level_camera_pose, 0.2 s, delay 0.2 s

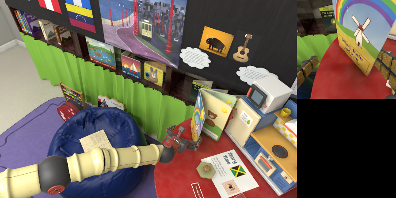R 211 906 648, 49 50 71, 82 0 -57, 132. Camera 1003, 1 71 70, 100 -1 0
R553727412549550571582500443132

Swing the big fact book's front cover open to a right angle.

R536726416547557567582500443132
